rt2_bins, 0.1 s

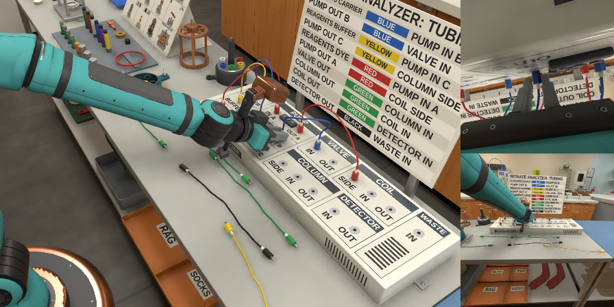R 756 -244 82, 87 -12 -48, 14 99 0, 17. Camera 105 -848 769, 48 59 -65, 78 -63 0

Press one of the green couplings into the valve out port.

0 121 129 131 128 128 128 208
